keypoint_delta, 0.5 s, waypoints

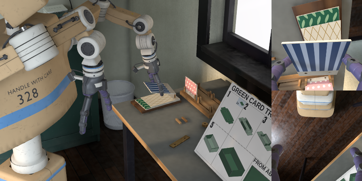R -132 702 1167, 0 100 0, 47 0 88, 126, tips 0 -74 146, 0 74 147. L 75 920 1781, 21 97 11, -32 -4 95, 93, tips 0 56 146, 0 -54 147. Base. Camera 1015, -1 46 89, 100 2 0

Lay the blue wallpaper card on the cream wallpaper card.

R500500500500500500500499500 L473521509480506474500498514t500479500i500531498 B500500499
